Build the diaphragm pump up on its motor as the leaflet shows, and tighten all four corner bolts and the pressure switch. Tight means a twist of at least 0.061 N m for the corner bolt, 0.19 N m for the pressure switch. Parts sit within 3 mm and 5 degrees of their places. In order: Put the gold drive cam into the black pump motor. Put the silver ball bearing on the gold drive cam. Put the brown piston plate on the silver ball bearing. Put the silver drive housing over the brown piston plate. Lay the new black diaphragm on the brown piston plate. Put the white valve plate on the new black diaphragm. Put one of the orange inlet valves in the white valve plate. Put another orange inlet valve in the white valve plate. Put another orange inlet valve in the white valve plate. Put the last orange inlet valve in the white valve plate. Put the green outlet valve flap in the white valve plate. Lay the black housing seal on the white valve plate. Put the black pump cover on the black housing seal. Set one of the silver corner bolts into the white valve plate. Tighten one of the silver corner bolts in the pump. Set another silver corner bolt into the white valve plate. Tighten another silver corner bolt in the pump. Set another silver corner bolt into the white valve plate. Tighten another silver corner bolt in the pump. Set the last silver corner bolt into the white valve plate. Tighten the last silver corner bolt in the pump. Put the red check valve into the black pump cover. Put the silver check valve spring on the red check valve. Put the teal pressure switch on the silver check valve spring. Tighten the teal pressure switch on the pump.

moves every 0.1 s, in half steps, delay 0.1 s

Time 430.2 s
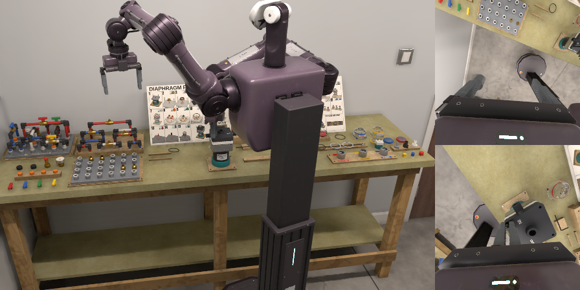C528 R497714674499600500552500586007e564616693 L416636614500600500591500540110e463569553

R505498496499616498500e493508498
R505498496500616500500e495498497
R505498496500618500500e496502498
R505498496500618500500e496502498
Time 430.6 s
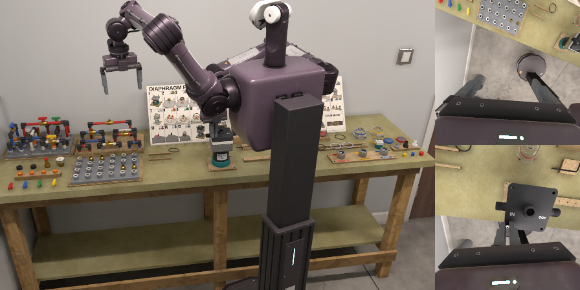C528 R498714674500600500599500513007e564617693 L417636614500600500591500540110e463569553

R505498496500616500500e495498497
R505498496499616498500e495498497
R505498496499618498500e495498497
R503498498500618500514e496500498
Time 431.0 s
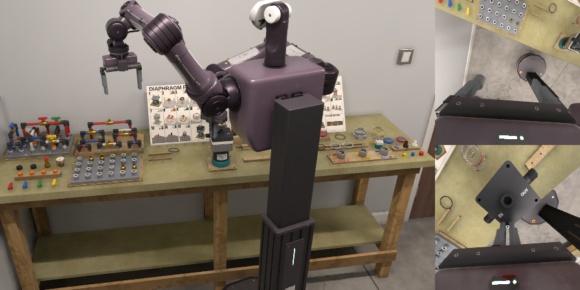C528 R498714674500600500572500431007e564617693 L417636614500600500591500540110e463569553

R503498498500616500508e496500498
R503498498500600500500
R503498498500522500500
R502498499500436500500
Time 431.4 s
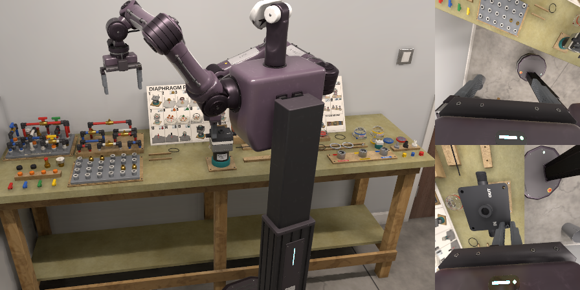C528 R498714674500600500506500400015e564618693 L417636614500600500591500540110e463569553

R502498499500398500500
R503498498500392500500
R503498498500392500500
R504498499500392500500
